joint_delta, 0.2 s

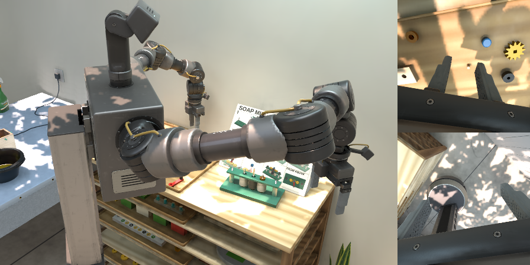R joints 120 42 -115 97 -84 22 141, 532 -353 373, 0 0 -100, 0 -100 0, 110. L joints 86 65 -117 68 -61 9 111, 464 631 108, 0 0 -100, 27 -96 0, 38. Torso joints 901. Base. Camera -66 -1075 1029, 27 84 -47, 95 -30 2

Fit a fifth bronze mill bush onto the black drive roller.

R500500500499500500499500 L460498500387520555475500
